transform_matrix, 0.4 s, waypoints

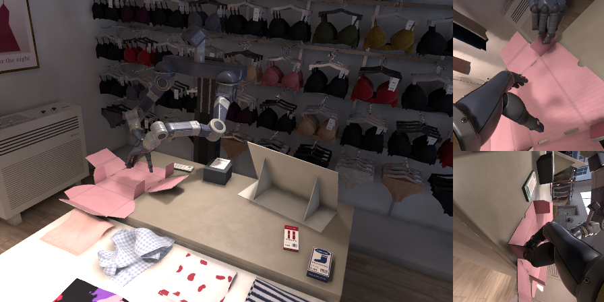R 486 -119 48, 64 0 -77, 0 100 0, 0, tips 12 38 124, 20 50 126, 5 51 123, -10 43 56, -22 41 51. L 612 18 67, 14 5 -99, 1 100 5, 96, tips 15 12 123, 21 -106 124, 4 -106 125, -12 -106 122, -28 -103 103. Base. Camera 1716 939 820, -84 -36 -41, -42 90 7
right matrix: -0.766 0.001 0.643 0.486 0.000 1.000 -0.001 -0.119 -0.643 -0.001 -0.766 0.048; gripper: 0.000; thumb: 0.012 0.038 0.124; index: 0.020 0.050 0.126; middle: 0.005 0.051 0.123; ring: -0.010 0.043 0.056; little: -0.022 0.041 0.051
left matrix: -0.991 0.007 0.136 0.612 0.015 0.998 0.053 0.018 -0.135 0.055 -0.989 0.067; gripper: 0.096; thumb: 0.015 0.012 0.123; index: 0.021 -0.106 0.124; middle: 0.004 -0.106 0.125; ring: -0.012 -0.106 0.122; little: -0.028 -0.103 0.103
base: 0.000 0.000 0.000

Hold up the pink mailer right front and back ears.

right matrix: -0.766 -0.001 0.643 0.486 -0.001 1.000 -0.001 -0.118 -0.643 -0.001 -0.766 0.048; thumb: 0.017 0.066 0.111; index: 0.019 0.034 0.118; middle: 0.005 0.040 0.117
left matrix: -0.990 0.010 0.139 0.613 0.017 0.999 0.050 0.016 -0.138 0.052 -0.989 0.023; thumb: 0.015 0.013 0.123; ring: -0.013 -0.106 0.121; little: -0.028 -0.104 0.102
